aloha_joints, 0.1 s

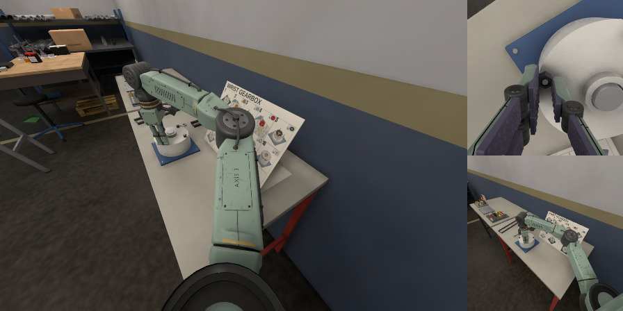R joints 16 105 -83 67 101 -101 -32, 807 203 100, 0 0 -100, 100 -7 0, 12. Torso joints 614. Base. Head -8 42. Camera 238 -12 490, 73 -10 -67, -14 -99 0
[0.273, 1.826, -1.455, 1.174, 1.765, -1.767, -0.561, 0.10, 0.614, 0.000, 0.000, 0.000, -0.140, 0.735]

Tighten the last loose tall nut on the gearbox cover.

[0.277, 1.848, -1.483, 1.183, 1.794, -1.749, 0.000, 0.00, 0.613, 0.000, 0.000, 0.000, -0.140, 0.735]
